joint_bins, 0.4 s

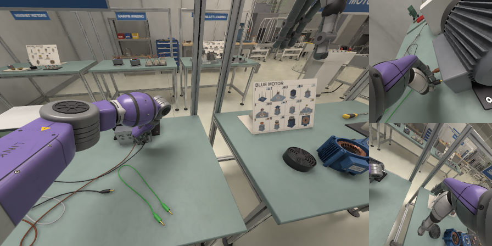R joints 13 139 40 105 119 -68 44, 442 -199 487, 0 0 -100, 100 0 0, 96, tips 15 -12 123, 21 106 124, 4 106 125, -13 107 122. L joints 104 18 -106 54 76 -103 151, 569 231 59, 2 2 -100, 40 -92 -1, 6, tips 14 -36 124, 25 -56 126, 7 -57 125, -10 -43 56. Torso joints 470. Base. Camera 153 4 520, 78 4 -63, 5 -100 0

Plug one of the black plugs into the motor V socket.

128 128 128 128 128 128 128 255 128 128 128 128 128 128 128 128 128 128 128 128 127 123 128 114 127 130 119 0 128 128 128 128 128 128 128 128 128 128 128 128 128 128 128 128
